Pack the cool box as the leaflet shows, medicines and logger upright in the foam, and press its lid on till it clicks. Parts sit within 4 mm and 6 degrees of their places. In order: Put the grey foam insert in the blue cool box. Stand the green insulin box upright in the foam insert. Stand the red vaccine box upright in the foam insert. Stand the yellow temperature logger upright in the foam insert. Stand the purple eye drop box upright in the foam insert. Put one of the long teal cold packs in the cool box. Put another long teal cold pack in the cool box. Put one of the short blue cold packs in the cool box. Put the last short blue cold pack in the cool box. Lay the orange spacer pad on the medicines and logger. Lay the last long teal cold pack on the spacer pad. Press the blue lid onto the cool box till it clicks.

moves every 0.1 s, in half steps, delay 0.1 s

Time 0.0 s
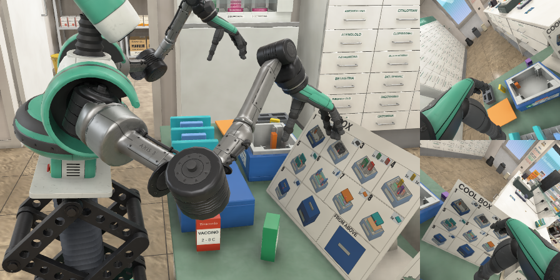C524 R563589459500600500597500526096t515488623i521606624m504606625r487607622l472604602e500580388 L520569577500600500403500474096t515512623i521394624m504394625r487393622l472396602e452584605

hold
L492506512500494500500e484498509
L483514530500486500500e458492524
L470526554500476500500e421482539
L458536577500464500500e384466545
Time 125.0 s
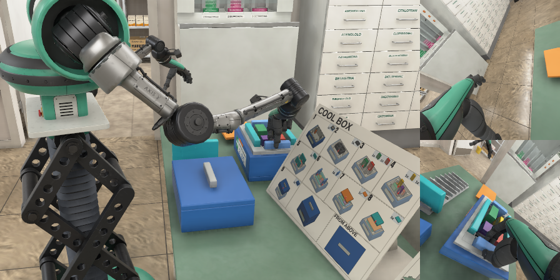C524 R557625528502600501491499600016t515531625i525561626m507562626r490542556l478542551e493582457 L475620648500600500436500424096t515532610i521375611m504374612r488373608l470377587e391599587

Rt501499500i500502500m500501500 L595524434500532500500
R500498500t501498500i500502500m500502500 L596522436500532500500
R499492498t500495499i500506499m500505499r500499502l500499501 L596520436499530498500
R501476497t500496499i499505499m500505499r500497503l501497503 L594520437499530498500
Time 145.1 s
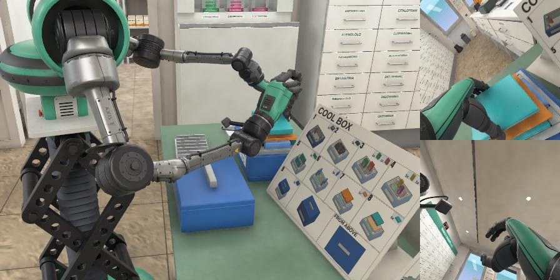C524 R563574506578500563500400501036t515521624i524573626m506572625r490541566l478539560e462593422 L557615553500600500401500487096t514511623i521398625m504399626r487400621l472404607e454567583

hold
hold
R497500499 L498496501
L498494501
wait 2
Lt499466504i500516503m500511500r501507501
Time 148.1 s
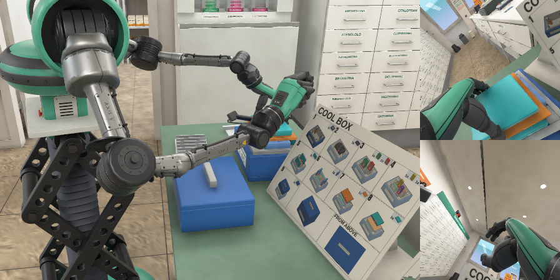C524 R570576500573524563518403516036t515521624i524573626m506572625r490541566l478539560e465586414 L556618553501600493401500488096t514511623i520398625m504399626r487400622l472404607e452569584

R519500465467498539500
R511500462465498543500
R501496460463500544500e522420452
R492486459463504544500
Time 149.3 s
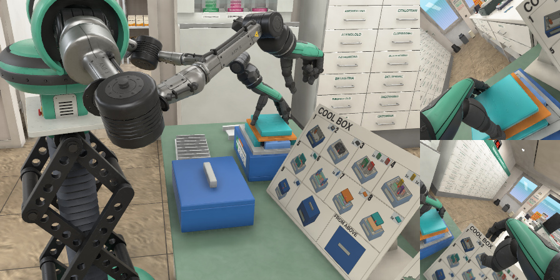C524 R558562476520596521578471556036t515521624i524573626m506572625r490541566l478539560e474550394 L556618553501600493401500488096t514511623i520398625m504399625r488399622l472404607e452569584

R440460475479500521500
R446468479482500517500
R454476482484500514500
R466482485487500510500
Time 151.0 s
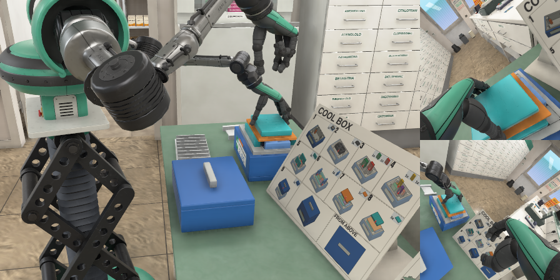C524 R539551468500600500581500558036t515521624i524573626m506572625r490541566l478539560e475542393 L556618553501600493401500488096t515514623i521396625m504398625r487398622l472404606e452569584

L497474497t500505497i500495497m500493498r500493498l500494497
L490456487t500503498r500493498l500491495
L471454461t500501499l499491495e496494515
L449462433503500501500i500499500l499494496
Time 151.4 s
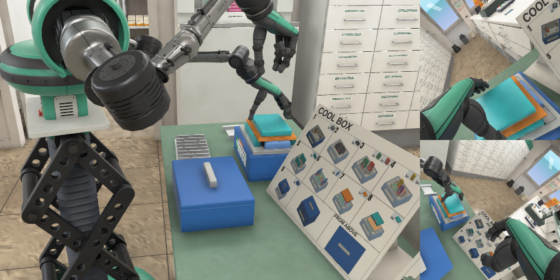C524 R539551468500600500581500558036t515521624i524573626m506572625r490541566l478539560e475542393 L554612551501600493401501488096t515517621i521391622m504391624r487391620l472396602e452568586

L438472418l500497498
L436480415503500501500
L446486430
L461492450501500502500
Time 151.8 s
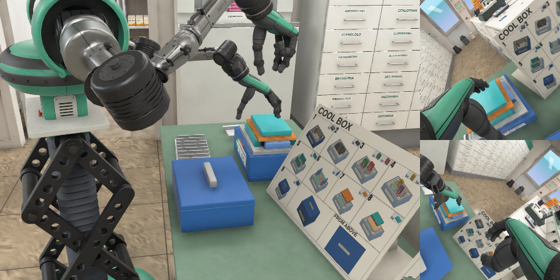C524 R539551468500600500581500558036t515521624i524573626m506572625r490541566l478539560e475542393 L542607534502600494401501488096t515516621i521391622m504391623r487390620l472392600e450570586

L479496474
hold
hold
hold
hold
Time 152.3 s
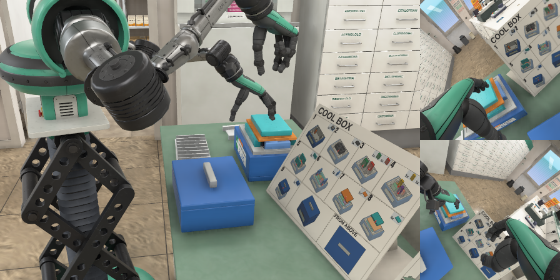C524 R539551468500600500581500558036t515521624i524573626m506572625r490541566l478539560e475542393 L538606530501600495401501488096t515516621i521391622m504391623r487390620l472392600e449572585

Lr500502500
Lt500499501i501501501m501501501r500522502l500509504
Lt500497502i502503502m502502502r501555488l502535507
Li502503502m502503502r502561462l506563487
Lr502541449l506555460
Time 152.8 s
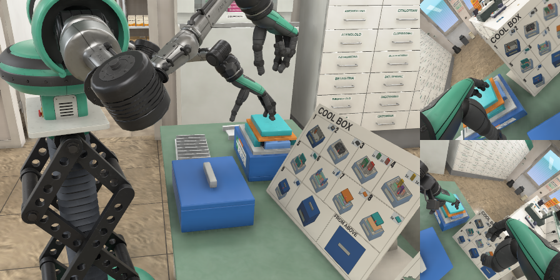C524 R539551468500600500581500558036t515521624i524573626m506572625r490541566l478539560e475542393 L538606530501600495401500488096t515514622i522392624m505392625r488434614l474419609e450572585

Lr502513462l501527455
Ll502504474
Lr500500495
L498500496t500497501i501503501m500503500l501500497
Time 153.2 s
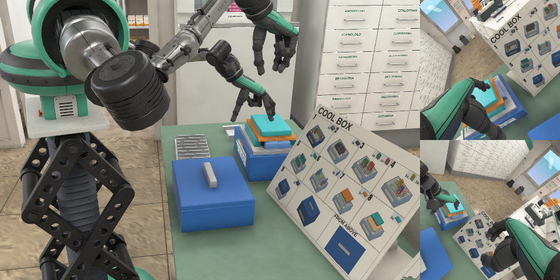C524 R539551468500600500581500558036t515521624i524573626m506572625r490541566l478539560e475542393 L538606530501600495401500488096t515513623i523396625m506394626r490460568l478461562e450572585

L488504484t500492502i501509501m500508500
L472508464502500499500t500488501i500511500m500511499
L455512441503500501500t500489500i500509499m500511499e501512482
L442516423503500501500t500490499i500509499m500512500
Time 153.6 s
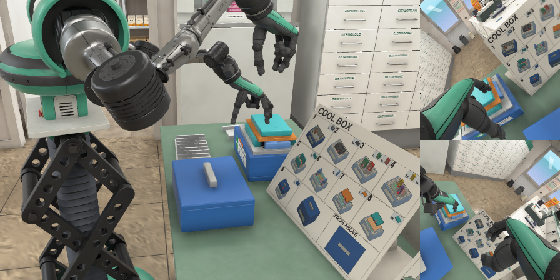C524 R539551468500600500581500558036t515521624i524573626m506572625r490541566l478539560e475542393 L535607525501600495401501488082t515502625i524407626m506404625r490460566l479461560e449574583

L436518415503498501500t500489500i500512500m500513501
L436520413503498501500t500486500i500513500m500512500
L434518414504500500500t500487500i500512500m500512500e503514454
L434518414t500489500i500505500m500507500e511502457
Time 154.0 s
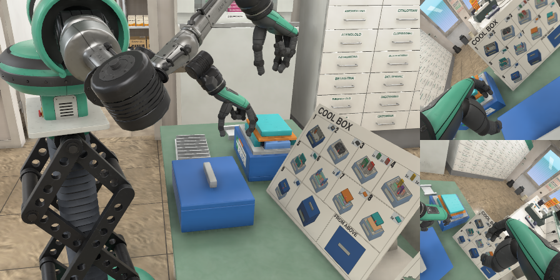C524 R539551468500600500581500558036t515521624i524573626m506572625r490541566l478539560e475542393 L523610509501600497401501487056t515490624i524419625m506418625r490460566l479461560e449577577

L436518415503500501500t500498500i500505500m500505500e524480462
L442520421503498503500t500498500m500504500e525478460
L456522443i500501500m500501500
L473522466t501488498i500505499m500505498r500500498l500500498
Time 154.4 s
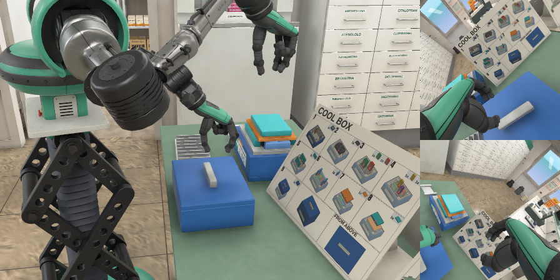C524 R539551468500600500581500558036t515521624i524573626m506572625r490541566l478539560e475542393 L509615490501600500401501486039t515481624i524428625m506427625r490460566l479461560e453575566

L489516485t500499500i500501500m501500500r500500499l501500500
L496506495t500493499i500504499m500504499r500500499l500500499
Lt499504501i500498501m500499501r500500501l500500501
L500500500t500503501
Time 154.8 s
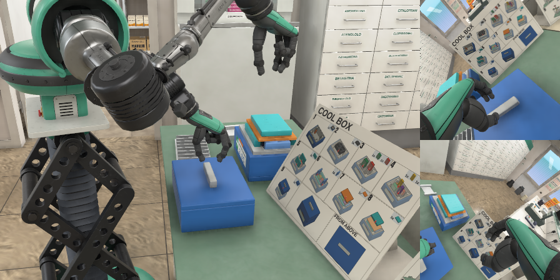C524 R539551468500600500581500558036t515521624i524573626m506572625r490541566l478539560e475542393 L506618487500600500401500486031t515476624i524430625m506429625r490460565l479461559e452576564

hold
Li500499500
hold
hold
L497514499500498500500
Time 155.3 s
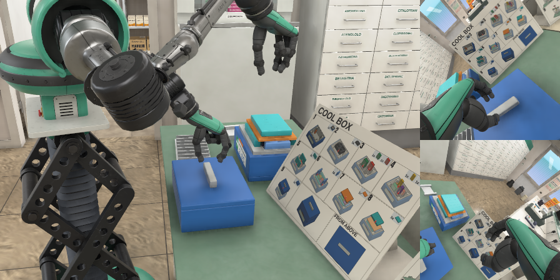C524 R539551468500600500581500558036t515521624i524573626m506572625r490541566l478539560e475542393 L506618487500600500401500486036t515479625i524428626m506428625r490460566l478461560e452577564

L497532497500494500500
L497542497e493510494
L498540501500496500500
L499536503
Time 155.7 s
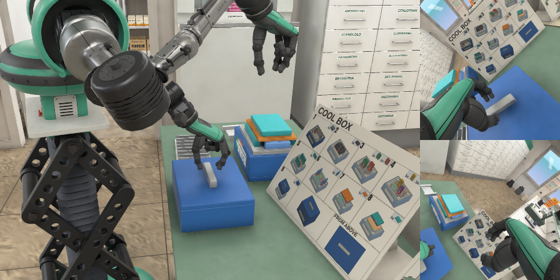C524 R539551468500600500581500558036t515521624i524573626m506572625r490541566l478539560e475542393 L506626487500600500401500483036t515479625i524428626m506428625r490460566l478461560e451579563

L501530502t500496500i500504500m500503500
L500520500t500494500i500506500m500505500
L500510500t500494500i500506500m500505500
Lt500495500i500506500m500505500
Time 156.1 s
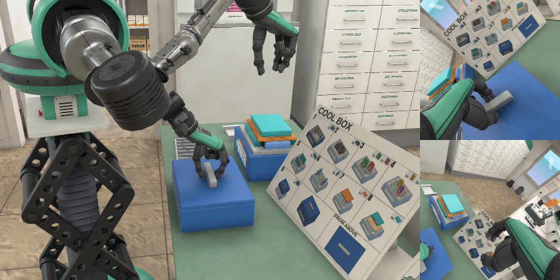C524 R539551468500600500581500558036t515521624i524573626m506572625r490541566l478539560e475542393 L506630487500600500402500482025t515473625i524433626m506433625r490460566l478461560e450580563

Lt500495500i500506500m500505500
Lt500495500i500506500m500505500
Lt500495500i500501500m500505500
Lt500494498i499505498m500502499
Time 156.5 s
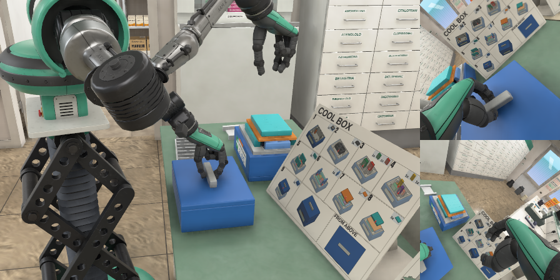C524 R539551468500600500581500558036t515521624i524573626m506572625r490541566l478539560e475542393 L506630487500600500402500482017t515470625i524437626m506437626r490460566l478461560e450580563

Lt501483494i498510496m500507496r500499498l500500498
Lt503473489i498515495m499512494r500500497l501500497
Lt503471488i498516495m499513494r500500497
L498494501i497516494m499513494r500500497l501499497
L500474500i497516494r500500497
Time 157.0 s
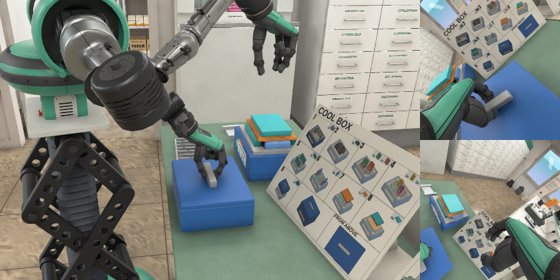C524 R539551468500600500581500558036t515521624i524573626m506572625r490541566l478539560e475542393 L506630487500600500402500482014t515468624i524439626m506438625r490460562l479461556e450580563

L500446500r500500497l500500498
L500414500r500500497l500500498e522472505
L500390500
L500378504r500499497l500499498e543432513
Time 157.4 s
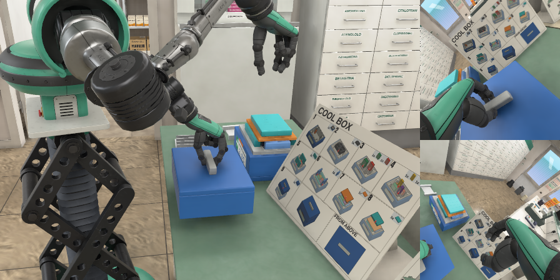C524 R539551468500600500581500558036t515521624i524573626m506572625r490541566l478539560e475542393 L506618487500600500402500482014t515468624i524439626m506438625r490460559l479460554e452577564

L500380515e555402528
L504396547500502500500e545392559
L508420580r500499499l500499499e518414582
L511450605
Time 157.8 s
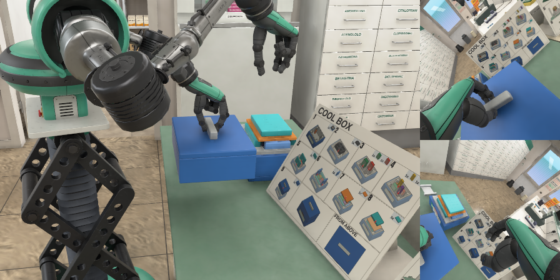C524 R539551467500600500581500558036t515521624i524573626m506572625r490541566l478539560e475542393 L507594496501600500401501483014t515467624i524439626m506438625r490459557l478459552e461556575

L514474617501502502500
L520488621r499499499e460488600
L532488617500502500500
L548488610
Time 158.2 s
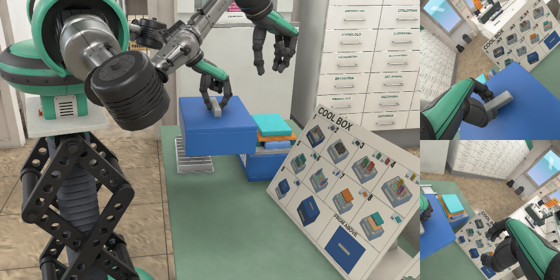C524 R539551468500600500581500558036t515521624i524573626m506572625r490541566l478539560e475542393 L510590517500600500401500484014t515467624i524439626m506438625r490458556l478458551e456554591

L566486600502502499500
L581488586e484480527
L594490571500502500500
L605490555
